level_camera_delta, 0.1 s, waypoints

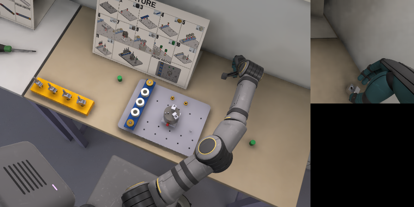R 322 1093 583, 0 100 0, 13 0 99, 30, tips 13 18 105, 17 60 105, 3 61 105. Base. Camera 1126, 1 93 38, 100 -1 0

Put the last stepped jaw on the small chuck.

R498511500500500500501t500500500i500501500m500500500 B500500500
